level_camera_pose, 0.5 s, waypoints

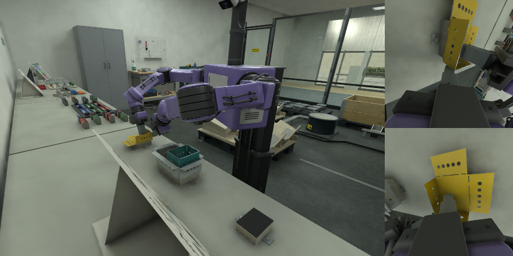R -238 383 874, 23 93 -30, -60 38 71, 0. L -181 368 884, -40 75 53, -49 -66 56, 0. Base. Camera 426, 1 35 94, 100 -2 0
R440596469523593470440538571000 L455592471460575553451434556000 B500500500

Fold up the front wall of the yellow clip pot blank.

R439594468524593471440537571000 L460591464459575552451434556000
